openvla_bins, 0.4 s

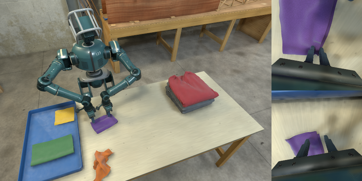R -355 235 1334, 4 76 65, -52 -55 66, 49. L -234 203 1396, 2 78 63, -52 -53 67, 18. Base. Camera 1938, 0 -71 -70

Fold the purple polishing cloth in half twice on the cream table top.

131 131 123 133 127 130 184 128 128 128 128 128 128 41 128 128 128
